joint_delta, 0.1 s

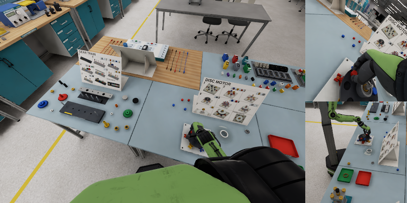R joints -24 25 100 -44 40, 340 -334 68, 0 0 -100, 92 -40 0, 12, tips 15 31 125, 24 59 125, 7 58 126, -10 43 56. Torso joints 914. Base. Head -10 56. Camera 120 -13 856, 55 -10 -83, -18 -98 0

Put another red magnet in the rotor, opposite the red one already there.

R500499498501500501t500499500i500502500m500502500r500500500
